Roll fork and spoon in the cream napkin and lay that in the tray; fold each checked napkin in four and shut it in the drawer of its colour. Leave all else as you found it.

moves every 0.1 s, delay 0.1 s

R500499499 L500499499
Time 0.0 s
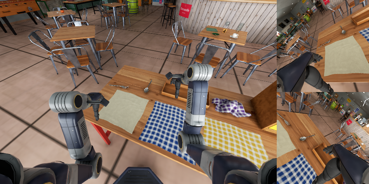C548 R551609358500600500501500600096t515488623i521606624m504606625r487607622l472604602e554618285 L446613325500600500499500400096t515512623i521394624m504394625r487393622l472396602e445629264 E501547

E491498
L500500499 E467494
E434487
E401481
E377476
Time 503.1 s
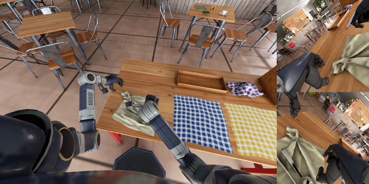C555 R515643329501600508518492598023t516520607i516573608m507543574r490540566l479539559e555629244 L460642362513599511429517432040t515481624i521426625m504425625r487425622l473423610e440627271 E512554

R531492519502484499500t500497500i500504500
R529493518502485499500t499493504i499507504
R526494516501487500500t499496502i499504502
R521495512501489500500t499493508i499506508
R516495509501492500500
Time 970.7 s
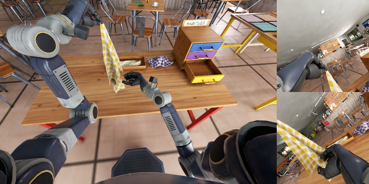C555 R478605348403517515516500599026t515527624i521567625m504568625r488568621l473570609e555630250 L458539361531562572495576436000t513452623i522451625m507446628r487453622l472451609e438603295 E494554

hold
hold
hold
hold
hold
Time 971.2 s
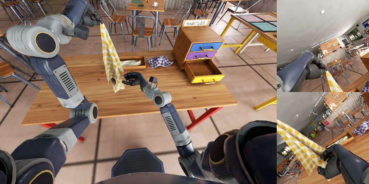C555 R478605348403517515516500599026t515527624i521567625m504568625r488568621l473570609e555630250 L458539361531562572495576436000t513452623i522451625m507446628r487453622l472451609e438603295 E494554

hold
hold
hold
hold
hold
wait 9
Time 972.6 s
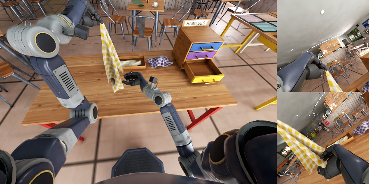C555 R478605348403517515516500599026t515527624i521567625m504568625r488568621l473570609e555630250 L458539361531562572495576436000t513452623i522451625m507446628r487453622l472451609e438603295 E494554

hold
hold
hold
hold
hold
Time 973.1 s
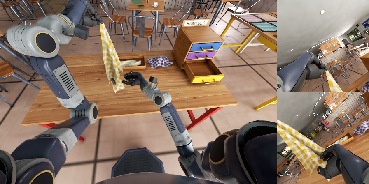C555 R478605348403517515516500599026t515527624i521567625m504568625r488568621l473570609e555630250 L458539361531562572495576436000t513452623i522451625m507446628r487453622l472451609e438603295 E494554

hold
hold
hold
hold
hold
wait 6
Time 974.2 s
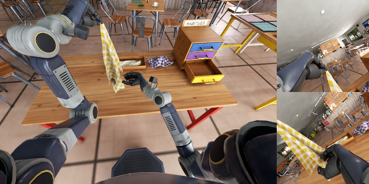C555 R478605348403517515516500599026t515527624i521567625m504568625r488568621l473570609e555630250 L458539361531562572495576436000t513452623i522451625m507446628r487453622l472451609e438603295 E494554

hold
hold
hold
hold
hold
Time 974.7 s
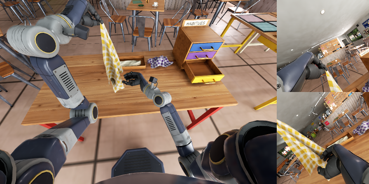C555 R478605348403517515516500599026t515527624i521567625m504568625r488568621l473570609e555630250 L458539361531562572495576436000t513452623i522451625m507446628r487453622l472451609e438603295 E494554

hold
hold
hold
hold
hold
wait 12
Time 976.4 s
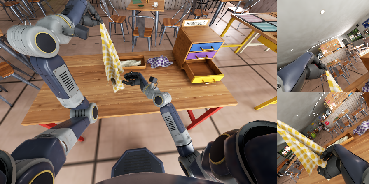C555 R478605348403517515516500599026t515527624i521567625m504568625r488568621l473570609e555630250 L458539361531562572495576436000t513452623i522451625m507446628r487453622l472451609e438603295 E494554

hold
hold
hold
hold
hold
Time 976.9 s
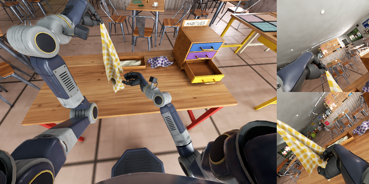C555 R478605348403517515516500599026t515527624i521567625m504568625r488568621l473570609e555630250 L458539361531562572495576436000t513452623i522451625m507446628r487453622l472451609e438603295 E494554

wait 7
R498499494500504500500t500499500i500501500
R497499489499507499500t500498500i500502500m500501500r500501500l500501500
R496498485499510498500
R496498483499512497500t500498500i500502500m500502500r500502500l500502500
R495498483499513497500e483497474
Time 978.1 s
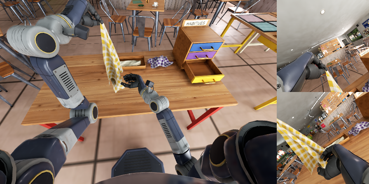C555 R477604344406520529529501596029t515525624i521569625m504569625r487569621l473571609e549630241 L458538361531562572495576436000t513452623i522451625m507446628r487453622l472451609e438603295 E494554

R495499485500513497500t500499500i500501500m500502500r500502500e480496475
R495498488500513498500m500501500
R493498490499512498500t500499500i500501500m500501500l500501500
R492499494499511498500
R492499497500510498500e467487482
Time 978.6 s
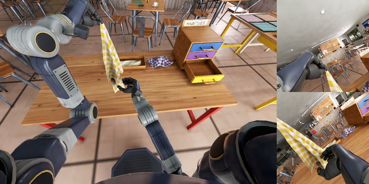C555 R473604339416525549551501586032t515523624i521570625m504571625r487571621l473573609e534625227 L458538361531562572495576436000t513452623i522451625m507446628r487453622l472451609e438603295 E494554

R495498499500507499500e488496497
R498499499e509505510
Re520509517
Re522510519
R500501499500501500500t500499500e513506514
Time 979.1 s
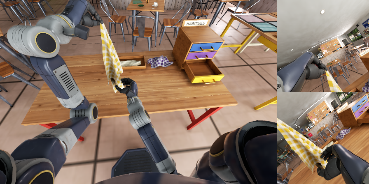C555 R472604339420525554556500583032t515523624i521571625m504571625r487571621l473573609e536627230 L458539362531562572495576436000t513452623i522451625m507446628r487453622l472451609e438603295 E494554

R495500498499505499500e487497497
R489500498499509498500i500501500m500501500r500501500l500501500e464488484
R486500498499511498500e459484483
R487499499499509499500e471488492
R493499499499505500500e491498504
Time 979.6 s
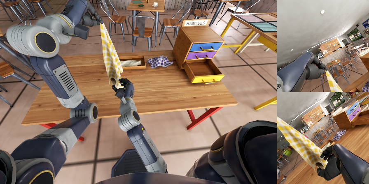C555 R467604339429528564567500574034t515522624i521571625m504572625r487572621l473574609e524622226 L458538361531562572495577436000t513452623i522451625m507446628r487453622l472451609e439603295 E494554

R500499500500502500500e506505511
R502500500t500499500e510507512
R498501499500503499500
R492500498499506499500i500501500m500501500r500501500l499501500
R490499498499507499500
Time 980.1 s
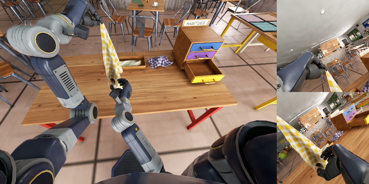C555 R465604339434530569572500570035t515522624i521572625m504572625r487572621l473574609e522622228 L458538361531562572495576436000t513452623i522451625m507446628r487453622l472451609e438603295 E494554

R492500499499505499500
R496500500500503500500
hold
R501499499500500500500
hold
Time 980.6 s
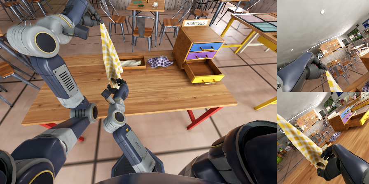C555 R463604340437531572575500566036t515522624i521572625m504573625r487573621l472575609e518620227 L458538361531562572495576436000t513452623i522451625m507446628r487453622l472451609e438603295 E494554

hold
R497501501
R493502504
R492503506
R492503506
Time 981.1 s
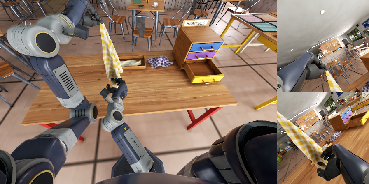C555 R460605341437531572575500566036t515522624i521572625m504573625r487573621l472575609e515619228 L458538361531562572495576436000t513452623i522451625m507446628r487453622l472451609e439603295 E494554

R493503506
R495502506r500499500
R496502507i500499500m500499500
R496502507i500501500l500499500
R496502506t501505500i500498500
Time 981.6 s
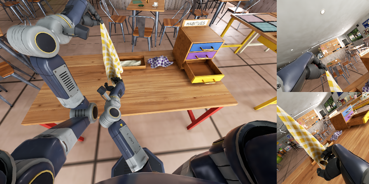C555 R457607346437531572575500566035t515522624i521572625m504572625r487572621l472575609e511617230 L458538361531562572495576436000t513452623i522451625m507446628r487453622l472451609e439603295 E494554

R497502505t501500500i500501500
R498501504t501503500i500498500m500499500r500495500l500494500
R499500502t500498500i500499500r500500501l501500500
R500500500i500499500r500501500l500501500
hold
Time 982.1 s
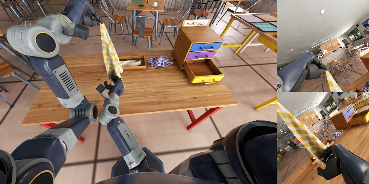C555 R455607348437531572575500566033t515523624i521571625m504571625r487571622l473573609e509616232 L458538361531562572495576436000t513452623i522451625m507446628r487453622l472451609e439603295 E494554

Rm500501500
Rm500499500r500494500l500494500
Rt500508499i500496500m500498500
Rt500502500i500497500m500497500r500498500l500497500
Ri500499500m500499500r500499500l500499500
Rt501509498i500495499m500496499r500497500l500497500
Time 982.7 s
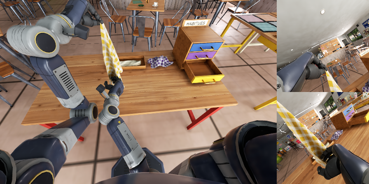C555 R455607348437531572575500566028t515526624i521568625m504569625r487568622l472569609e509616232 L458538361531562572495576436000t513452623i522451625m507446628r487453622l472451609e439603295 E494554

Rt500501501i500499500m500498500r501500500l500501500
Rt500506499i500496499m500498499r500497500l500497500
Rt499496501i500502500m500501500r500501500l500502500
Rt500506499i500497500m500498500r500496500l500496500
Rt500500501i500500501m500498501r500498500l500499500
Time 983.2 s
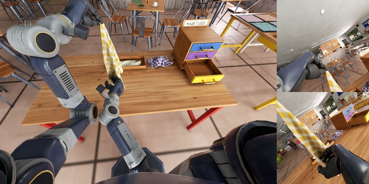C555 R455607348437531572575500566022t515530624i521566625m504567625r488565622l473567609e509616232 L458538361531562572495576436000t513452623i522451625m507446628r487453622l472451609e439603295 E494554

Rt500501501i500497501m500496501l500498500
Rt500504499i500498499m500499499r500497500l500497500
Rt501517494i500491497m500495498r500501500l500500499
Rt500499500i500499500m500499500r500501500l500501500
Rt500498502i500499501m500497501r500497500l500497500
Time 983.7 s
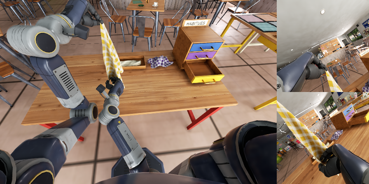C555 R455607348437531572575500566004t516541621i521559624m504561624r488563622l473565609e509616232 L458538361531562572495576436000t513452623i522451625m507446628r487453622l472451609e439603295 E494554

Ri500500502m500497501r500496500
Rt500498501i500501500m500499500r500494500l500494500
Rt501510497i500494499m500497499r500495500l500495500
Rt500505500i500495500m500495500r500495500l500495500
Rt500503500i500497500m500496500r500495500l500495500
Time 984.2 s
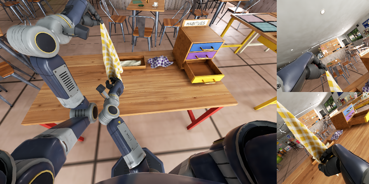C555 R455607348437531572575500566002t516540623i521557625m504558625r488556622l473558609e509616232 L458538361531562572495576436000t513452623i522451625m507446628r487453622l472451609e439603295 E494554

Rt499500502i500497501m500496501r500495500l500495500
Rt499502500i500496500m500495500r500495500l500495500
Rt500504500i500495500r500494500l500495500
Rt500506500i500494499m500494500l500496500
Ri500493499m500494500
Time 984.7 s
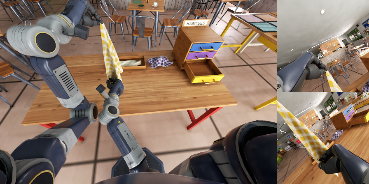C555 R455607348437531572575500566000t515539625i521554626m504552626r488548622l472550609e509616232 L458538361531562572495576436000t513452623i522451625m507446628r487453622l472451609e439603295 E494554

Rt500503499m500496499
Rt501517494i499490496m501495497
Rt503529488i498484494m501492495
Rt504538482i497480491m501490494
Rt504535483i496481491
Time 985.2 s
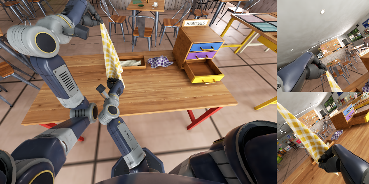C555 R455607348437531572575500566000t515542625i524550626m504550626r488547622l473549609e509616232 L458539361531562572495576436000t513452623i522451625m507446628r487453622l472451609e439603295 E494554

Rt504533484m501489494
hold
Ri497481491
hold
hold
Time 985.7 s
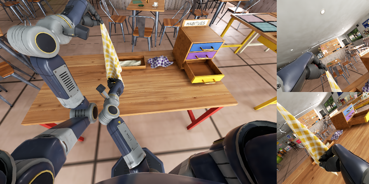C555 R455607348437531572575500566000t514544625i522552626m504551626r488547622l473549609e509616232 L458539361531562572495576436000t513452623i522451625m507446628r487453622l472451609e439603295 E494554

hold
hold
hold
hold
hold
hold
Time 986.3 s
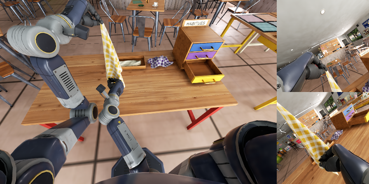C555 R455607348437531572575500566000t514544624i522552626m504551626r488547622l473549609e509616232 L458539361531562572495576436000t513452623i522451625m507446628r487453622l472451609e439603295 E494554

hold
hold
hold
hold
R504500497500499500500 L501500497
R508499495500497499500 L500501495
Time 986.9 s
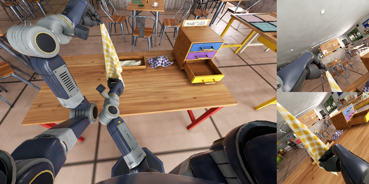C555 R456608347437531571575500566000t514544624i522552626m504551626r488547622l473549609e510617231 L458539361531562572495576436000t513452623i522451625m507446628r487453622l472451609e439603295 E494554

R511498493500496498500 L499501494
R513498492500496498500 L499501494
R514498491500496498500 L499502494
R515498491500495498500 L498502493
R515497491500495498500 L498503493
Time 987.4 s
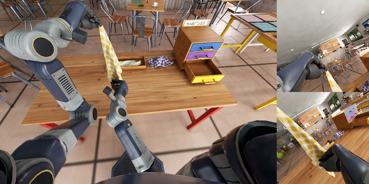C555 R462607343433533566569497572000t514544624i522551626m504551626r488547622l473549609e518621229 L457540358531562572495577436000t513452623i522451625m507446628r487453622l472451609e438604293 E494554

R516497490499495498500 L499503493
R516498490499494498500 L499503493
R516498491500494498500 L498503492
R517498492500494497500 L498503492
R517498492500494497500 L498504493
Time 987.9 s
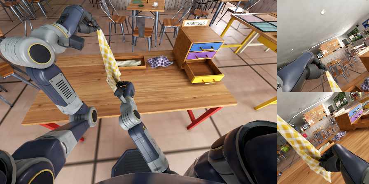C555 R471606339427537558561495579000t514544624i522551626m504551626r488547622l473549609e532626231 L456542355531562572495577436000t513452623i522451625m507445628r487453622l472451609e437607291 E494554

R517498493500494497500e538510519 L498504494
R516497494500494497500e541508525 L499504494
R514497496500495496500e533504521 L499503495
R512496498500496497500e511500502 L499503495
R513496499500496497500 L498503495
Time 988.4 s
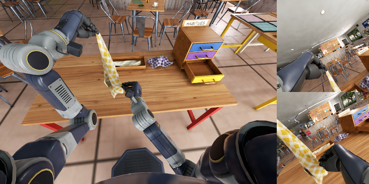C555 R478605336424541551552492585000t514545624i522551626m504552626r488547622l473549609e548629239 L454545352531562572495576436000t513452623i522451625m507445628r487453622l472451609e437609289 E494554

R515496500500495495500 L498504496
R516496501501495494500 L498504496
R517496502501495493500 L499505497
R518494502501494492500 L500506497
R518493502502494490500 L500506496
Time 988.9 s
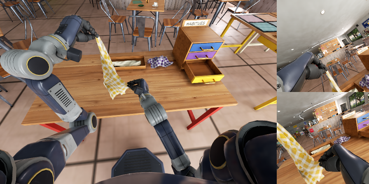C555 R487603337425549544543485589000t514545624i522551626m504552626r488547622l473549609e547629236 L453547351531562572495577436000t513452623i522451625m507445628r487453622l472451609e437612286 E494554

R517493502502494490500 L499506496499501500500
R517492502502495490500 L498506497
R517491502502495489500 L499507498
R517491502502495489500 L499507497
R517491502502495489500 L499506497
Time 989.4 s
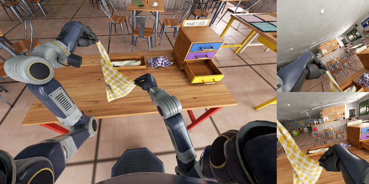C555 R496599339432562539529475592000t514545624i522551626m504552626r488547622l473549609e551630245 L453551350532563571495576435000t513452623i522451625m507445628r487453622l472451609e437615282 E494554

R516491501503496489500 L499506498500501500500
R514491502503496490500 L499506498
R513490502503497490500 L498506498
R513489502503498491500 L498505499499500500500
R512488503503498491500 L499505499
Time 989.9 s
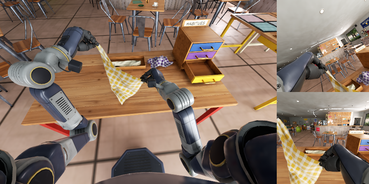C555 R504595340442572538518465592000t515546624i522551626m504552627r488547622l473549609e558629256 L452555350532563570494575435000t513452623i522451625m507445628r487453622l472451609e437617279 E494554

R511487505504498492500 L499505499
R511486506505498492500e518492524 L499505500
R511484508506497492500 L499505501
R510482510507497492500 L498506501500501500500
R510481511508497492500 L498506501
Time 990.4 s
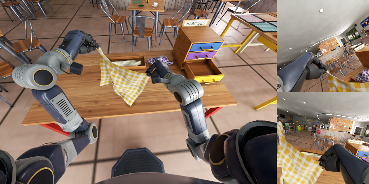C555 R510587345451576543507454589000t515546624i522551626m504552627r488547622l473549609e567625269 L451558350533564570494575434000t513452623i522451625m507445628r487453622l472451609e437619276 E494554

R509481511508497492500 L498506502
R509481512508497493500 L498506502
R509480513508496493500 L498505502499500500500
R509480513508496493500 L498505502
R508481513508497494500 L498504502
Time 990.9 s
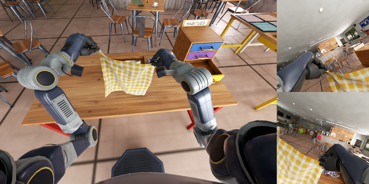C555 R515576353459575552494441581000t515546624i522551626m504552627r488547622l473549609e575618279 L450561352533564569493575434000t513452623i522451625m507445628r487453622l472451609e437620273 E494554

R507482512508497494500 L498504502
R507483512507497495500e514487510 L498504502
R506484511507497495500e514488509 L498504502500501500500
R505486509506497496500 L499503501
R505489507505498496500 L499503501
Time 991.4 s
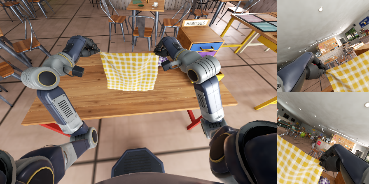C555 R519567360463572559484433572000t515546624i522551626m504552627r488547622l473549609e582611285 L449564354534564569493574434000t513452623i522451625m507445628r487453622l472451609e437621272 E494554

R505490505504498497500 L499502500
R503493503503499498500 L499501500
R502496501
hold
hold
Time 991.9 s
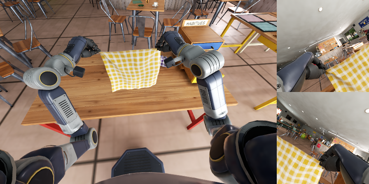C555 R520565362464570561480430569000t515546624i522551626m504552627r488547622l473549609e583609286 L449565354534564569493574434000t513452623i522451625m507445628r487453622l472451609e437621271 E494554

hold
hold
hold
hold
hold
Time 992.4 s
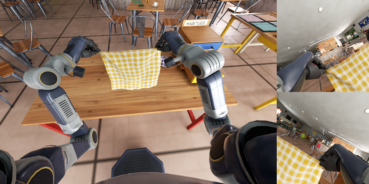C555 R520565362464570561480430569000t515546624i522551626m504552627r488547622l473549609e583609286 L449565354534564569493574434000t513452623i522451625m507445628r487453622l472451609e437621271 E494554

hold
hold
hold
hold
hold
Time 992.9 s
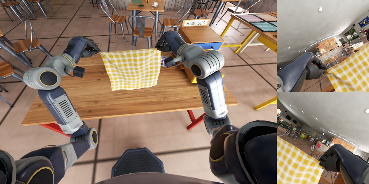C555 R520565362464570561480430569000t515546624i522551626m504552627r488547622l473549609e583609286 L449565354534564569493574434000t513452623i522451625m507445628r487453622l472451609e437621271 E494554

hold
hold
hold
hold
hold
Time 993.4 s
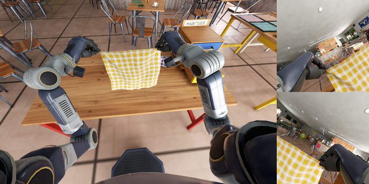C555 R520565362464570561480430569000t515546624i522551626m504552627r488547622l473549609e583609286 L449565354534564569493574434000t513452623i522451625m507445628r487453622l472451609e437621271 E494554

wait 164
R495500496500501499500 L493499499500499501500
R489501493500502499500 L488500499
R485501492501503499500 L483501499500499501500
R483501491501503499500 L482501499
R480501490501503499500 L480501499501499502500
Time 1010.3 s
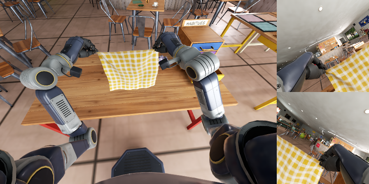C555 R515565359467570563482430569000t515546624i522551626m504552627r488547622l473549609e579610289 L444565354532565569492574433000t513452623i522451625m507445628r487453622l472451609e436621272 E494554

R479502490500503499500 L479501500
R477502489500503499500 L478501500500499502500
R475501488501503499500 L477501500500499502500
R474501487502504499500e482496514 L476501500500499502500
R474502486501504498500e481494515 L476502501500500502500
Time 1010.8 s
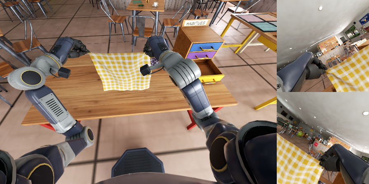C555 R503566354471570565485429569000t515546624i522551626m504552627r488547622l473549609e570609295 L433566355529566570491574434000t513452623i522451625m507445628r487453622l472451609e432620272 E494554

R473502486501504498500e478494516 L475501501501500502500
R472502487501504499500e475493516 L474501501501499502500
R472502487501504499500 L474502500500498502500
R472502486501504498500 L475503500500499502500
R472502486501505498500 L475502501501499503500
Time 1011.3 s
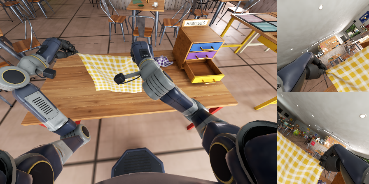C555 R488568347478569569488428569000t515546624i522552626m504552627r488547622l473549609e556606303 L419568356526566570489574434000t513452623i522451625m507445628r487453622l472451609e427618274 E494554

R472502487501505499500 L475501501
R472502487501504499500 L475501501500499502500
R474502487501504498500e472489508 L476501501500499503500
R476502487501504498500e473489506 L478502500501499503500
R477502488501504499500e473491503 L478502500501498502500
